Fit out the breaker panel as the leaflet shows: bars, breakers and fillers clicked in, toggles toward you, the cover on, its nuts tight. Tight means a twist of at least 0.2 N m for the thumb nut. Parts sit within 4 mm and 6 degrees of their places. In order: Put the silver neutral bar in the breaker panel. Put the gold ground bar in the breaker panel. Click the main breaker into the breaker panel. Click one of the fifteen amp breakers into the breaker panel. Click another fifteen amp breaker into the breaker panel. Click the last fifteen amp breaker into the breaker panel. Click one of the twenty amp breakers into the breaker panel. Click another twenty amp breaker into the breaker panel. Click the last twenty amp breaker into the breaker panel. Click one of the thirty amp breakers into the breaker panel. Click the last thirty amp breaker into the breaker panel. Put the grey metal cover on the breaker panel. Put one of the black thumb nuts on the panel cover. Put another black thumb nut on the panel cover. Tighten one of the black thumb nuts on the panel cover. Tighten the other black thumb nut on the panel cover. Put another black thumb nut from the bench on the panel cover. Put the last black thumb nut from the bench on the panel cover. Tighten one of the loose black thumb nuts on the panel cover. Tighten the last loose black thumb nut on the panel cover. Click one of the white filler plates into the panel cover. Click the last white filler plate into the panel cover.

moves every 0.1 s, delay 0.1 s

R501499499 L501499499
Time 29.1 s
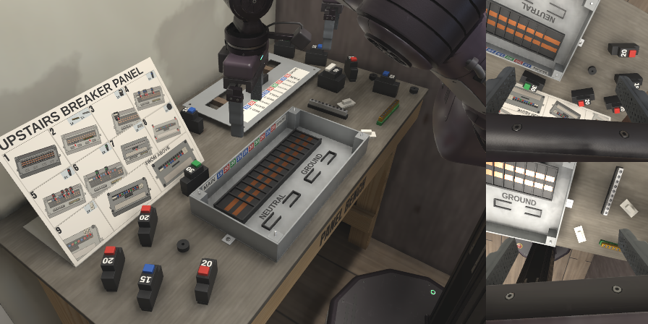C540 R552614500500600500528500596110e622530529 L501609411500600500472500404110e542537349

R501497499 L501497499
R501492500e497492499 L501492499e499493502
R501485500e497484500 L502485500e498485502
R502479499e497479500 L502479500e499480502
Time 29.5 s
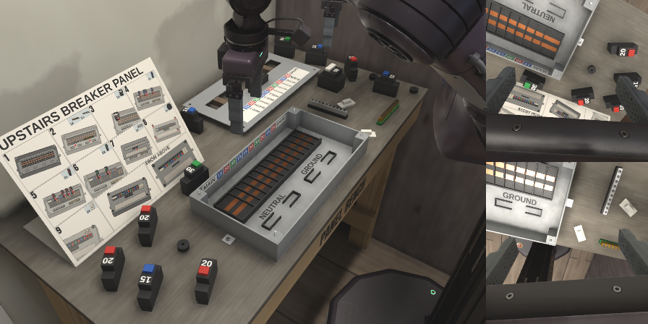C540 R552610500500600500528500596110e622526529 L501605411500600500472500404110e542533349

R502474499e499478498 L502475499e500478503
R501474499e499478498 L501474499e500479503
R501478499e497479499 L501478499e499480503
R501480500e497479499 L501481499e498480502
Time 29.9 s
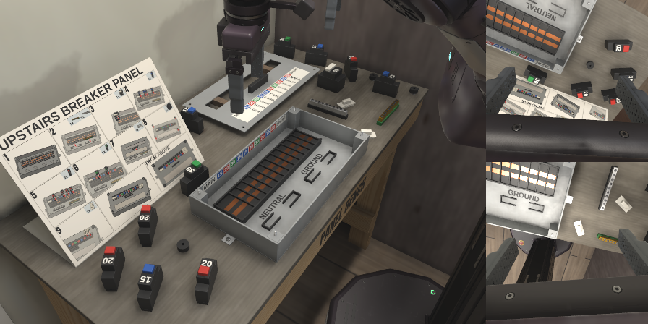C540 R552600500500600500528500596110e622519529 L501596411500600500472500404110e543526349

R501479500e497479499 L501479500e499480502
R501480499e497479499 L501479500e499480502
R501480499e497480500 L501480499e499480502
R502480500e497480500 L501480499e499480502
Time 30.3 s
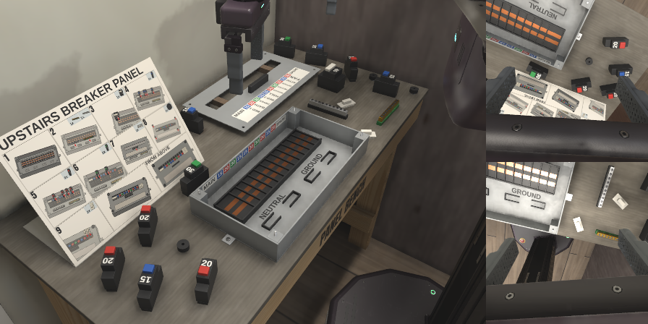C540 R552592500500600500528500596110e622510529 L501587411501600500472500404110e543517349

R501479499e497479499 L501479499e498480502
R501482499e496480500 L501482499e498481501
R501489499e495484501 L501489499e497486501
hold
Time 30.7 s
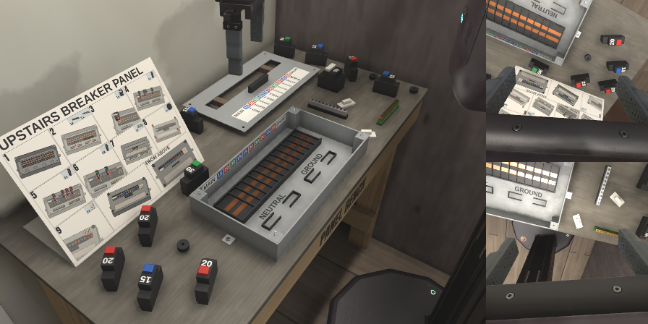C540 R552584500500600500528500596110e622501529 L501579411500600500472500404110e543508349

hold
hold
hold
hold
hold
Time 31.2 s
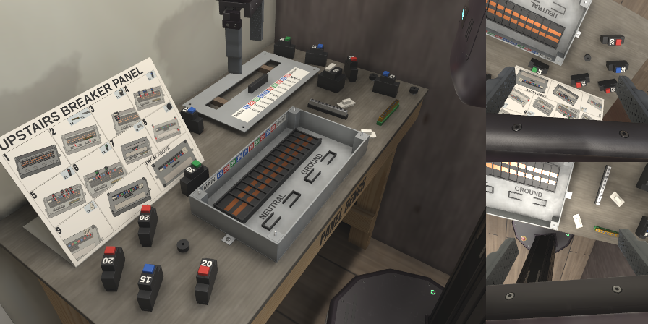C540 R552584500500600500528500596110e622499529 L501579411501600500472500404110e542507348

R501498501
R501498504500501501500
R501499508500502502500
R502499512500503502500 L502499500
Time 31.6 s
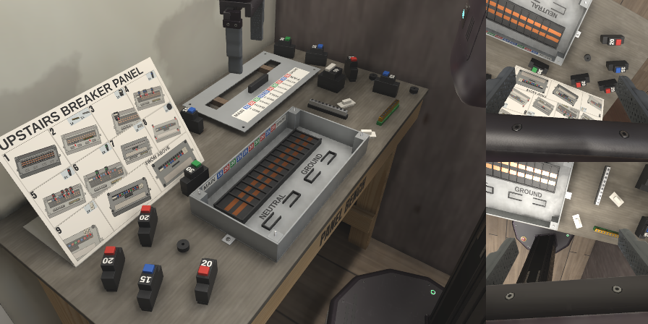C540 R552583501499600500529500596110e623500530 L501579410501600500472500404110e542507349

R502498516500504502500e509500501
R503497520500505503500e512500501
R504498522500506504500e514503504
R504499524500507504500e515506505
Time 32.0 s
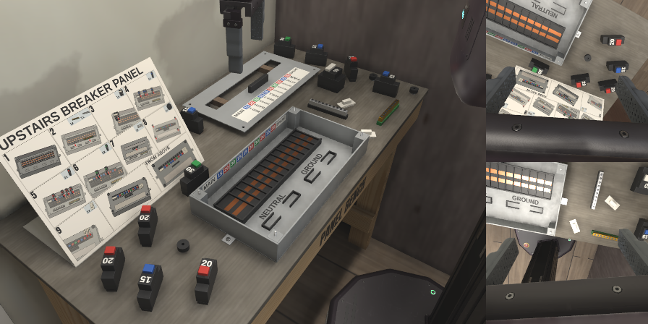C540 R552583509495600500536502593110e629501532 L501579411501600500472500404110e542506348

R505500527500507504500e516507505
R507502529499507505500e519509506
R509504530499507505500e521511507
R511506529498508505500e520514508
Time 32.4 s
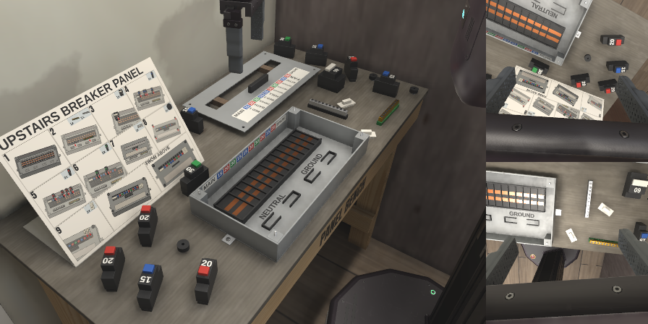C540 R554583520489599499544506590110e636505534 L501579411501600500472500404110e542506349

R512508528498508505500e520516508
R512512526497507504500e519518508
R512516523497506504500e517521509
R512519520497506504500e516523509
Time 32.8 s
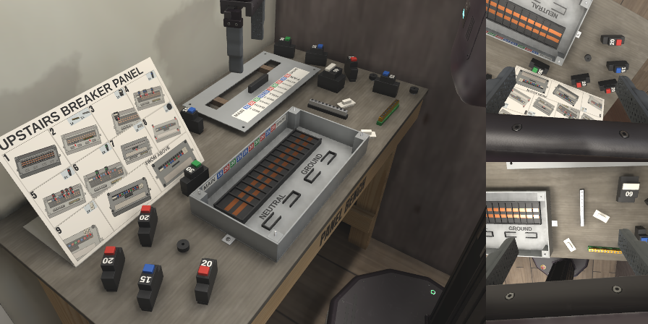C540 R558587533482598496553513584110e647512538 L501579411501600500472500404110e542507349

R512523516496505503500e514526510
R510527511495503503500e511528510
R508530505495502502500e508529510
R506531499495501501500e504531511
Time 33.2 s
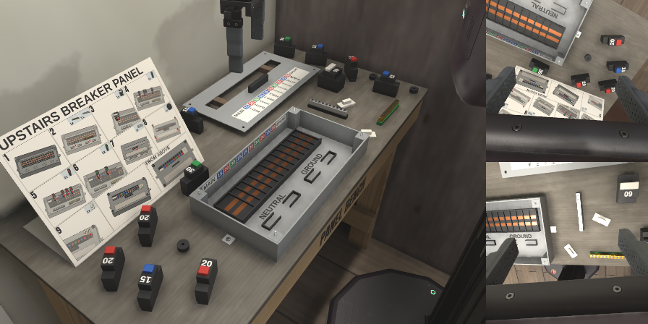C540 R563598540476597491558522579110e654524542 L501579411501600500472500404110e542506349

R504533494495499501500e501532511
R501534489496497501500e497533511
R498534484496495501500e493534511
R497533480497494500500e488533510
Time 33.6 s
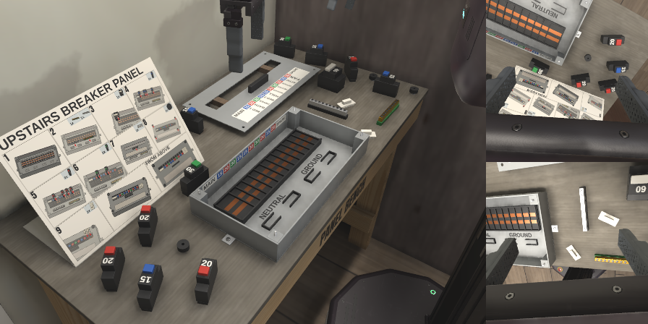C540 R564613539474595483556529577110e656537546 L501579411501600500472500404110e542507349

R495532477498492499500e485530511
R495530475498491499500e482527510
R494528474499490499500e480523508
R495526474501489499500
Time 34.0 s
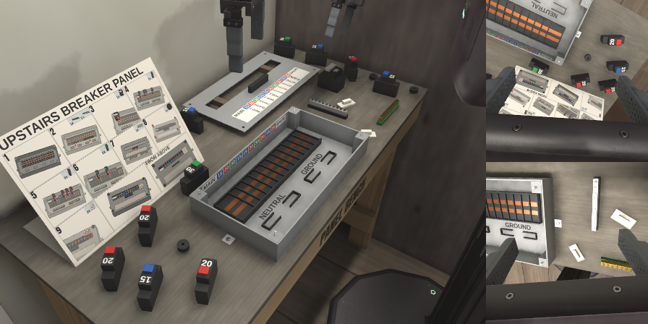C540 R561627530478594476547532582110e650550550 L501579411500600500472500404110e542506349

R496524474502488498500
R497521476502487498500e474514505 Le499500502
R498520479503487499500e475507505
R497519481505486499500e471505504
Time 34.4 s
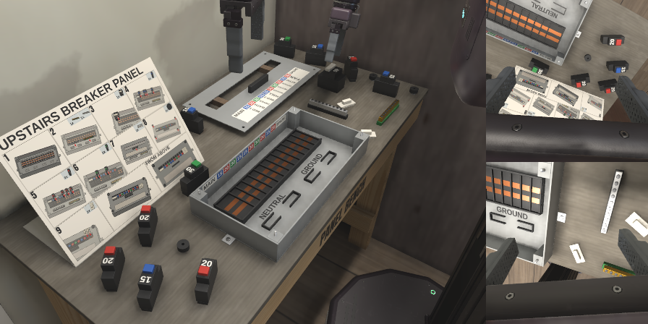C540 R559638519485595474534530589110e641558552 L501579411501600500472500404110e542507349

R500517484506487498500e471504503
R502514489507488498500e474500502
R502512492507489498500e476498501
R502510495507489498500e476498500
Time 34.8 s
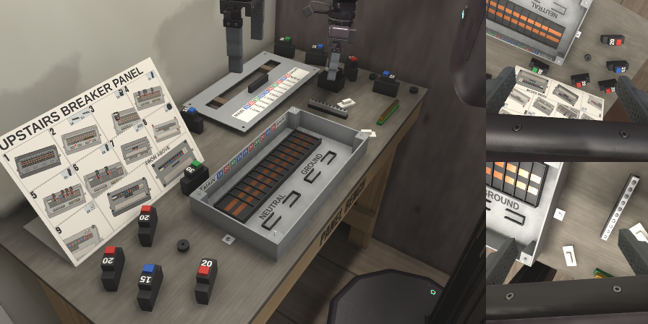C540 R558646513492598480515521597110e630558553 L501579411501600500472500404110e542507349

R503509498507490498500e479495500
R502507501507491499500e481495499
R502505503506492499500e484495499
R503504504506493498500e485495499
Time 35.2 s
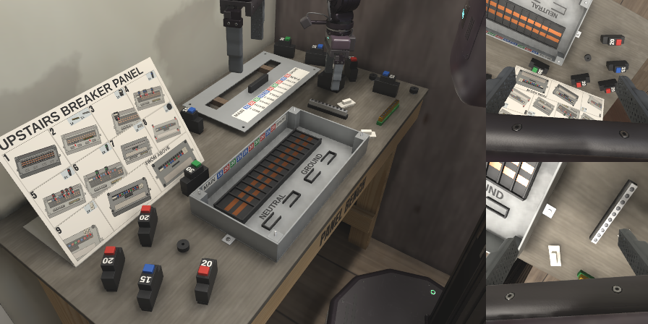C540 R559651513497599490499510600110e621556553 L501579411500600500472500404110e542506349

R502503504505494499500e485494499
R502502503505495499500e489496499
R502501503504496499500
R502501502e492497498
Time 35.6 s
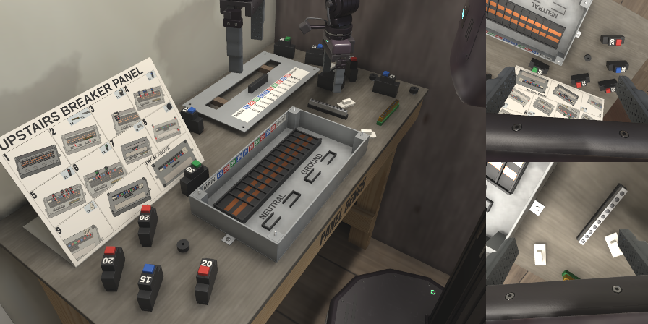C540 R560652515500600498490502599110e617555553 L501579411501600500472500404110e542506349

R501500501502499500500
hold
hold
hold
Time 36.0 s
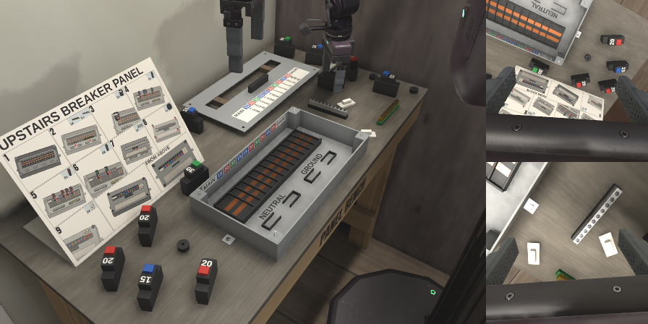C540 R560653515500600500488500599110e616553553 L501579411501600500472500404110e542506348

hold
hold
R502499498
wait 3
L501506496500507500460e502499501
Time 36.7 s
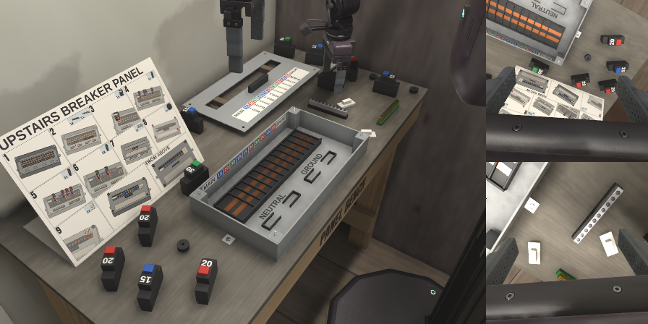C540 R560652515500600500489500599110e616554553 L501579411501600500472500404110e542506348

L500515491500517500460e505496498
L500528484500531500460e505499492
L500539477500542500500e501506486
L498547472501548501460e496515482
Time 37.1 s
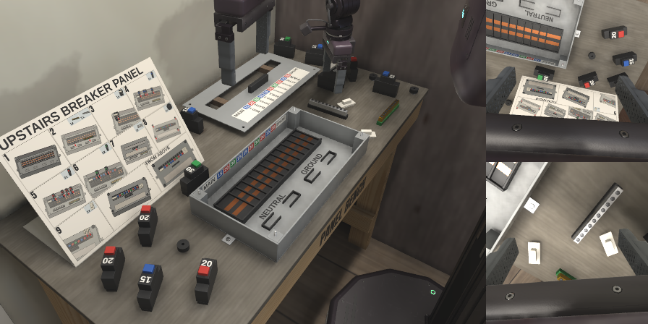C540 R560653515500600500489500599110e616554553 L501588406501600499440500420096e544507345

L497550471501551501471e490525479
L496552469500553500500e486534478
L495552468500553500500e487539477
L496554468500553501500e490543476
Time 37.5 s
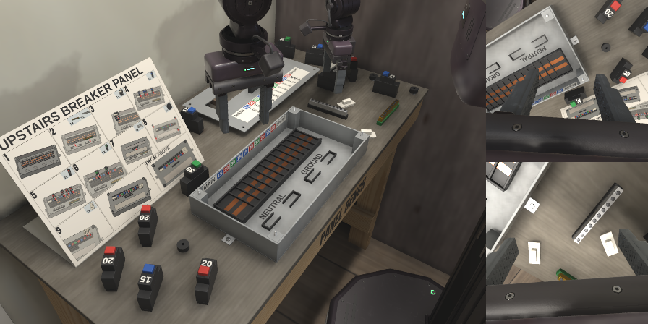C540 R560652515500600500489500599110e616554553 L499608396500600500403500475060e541516337

L498557468500553501500e493546477
L499556468500552501500e497545479
L500554468500552501500e501540481
L501553470500553501500e502539485
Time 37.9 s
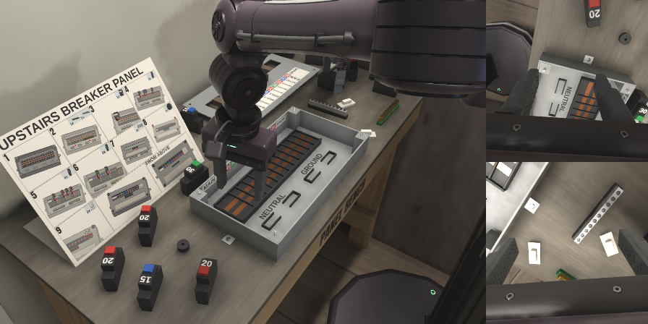C540 R560652515500600500489500599110e616554553 L498632382500600500414500552060e539535326

R501499500 L501551473500552501500e502533490
L500544477500546501500e501528495
L499535482500538501500e501525497
L500525488500524501500e500517499
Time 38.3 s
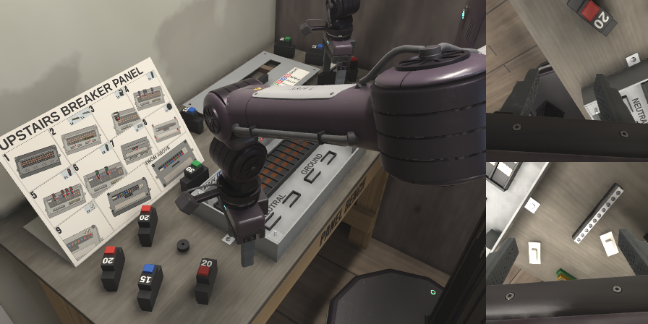C540 R560652515500600500489500599110e616554553 L498655370500600500473500596060e540549320

L500515494500511500500
L500506498500504500500
hold
hold
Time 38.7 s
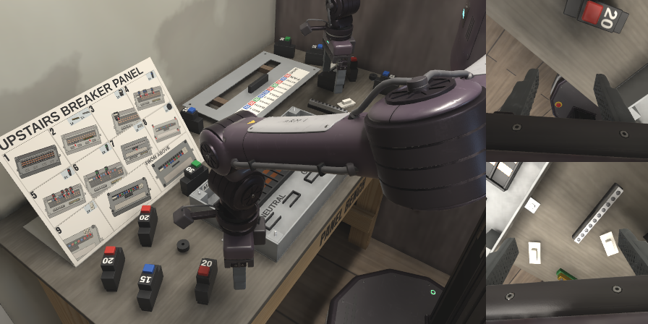C540 R560652515500600500489500599110e616554553 L497663366500600500496500600060e540554320

hold
hold
hold
L502499500
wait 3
B502503498
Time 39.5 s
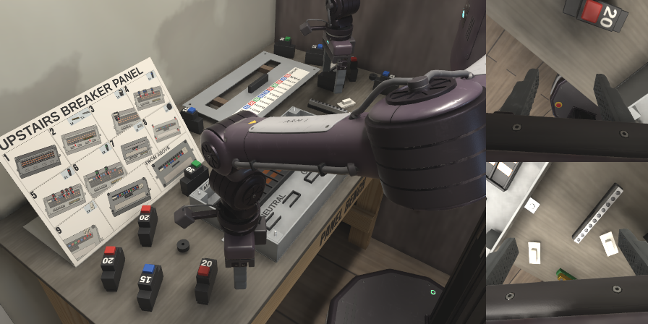C540 R560652515500600500489500599110e616554553 L497663367500600500496500600060e540554320

B509511492
B519522484
B529532477
B535539472
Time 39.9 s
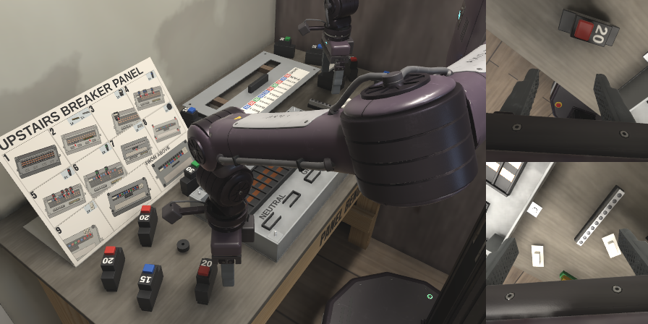C540 R556652512499600500493500600110e612554547 L487662367499600500501500600060e526554318

B538542470
B538541470
B534537472
B527530477
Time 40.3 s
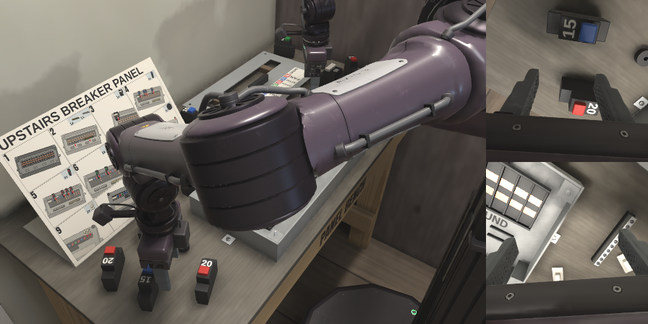C540 R543652506500600500501500600110e605554538 L462663367500600500509500600060e503554316

L505496502500500501500 B518521484
B508509493
hold
hold
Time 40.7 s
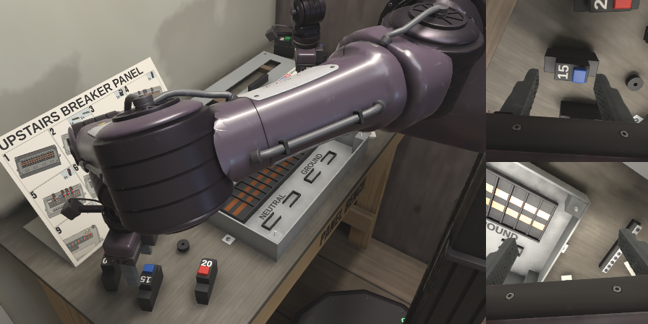C540 R538652504500600500505500600110e601554532 L452663368500600500513500599060e488554315

hold
hold
hold
hold
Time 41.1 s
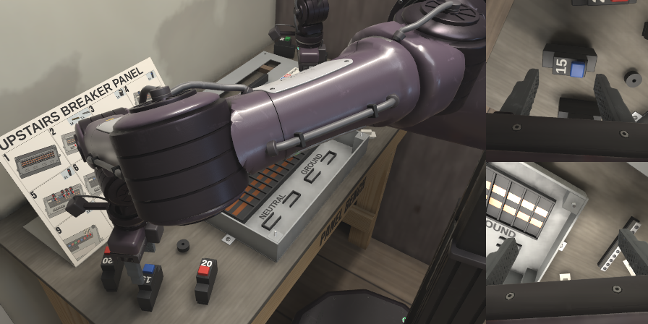C540 R539652505500600500505500600110e600554533 L453663369499600500513500599060e488554315

hold
hold
hold
R505502504500502500460
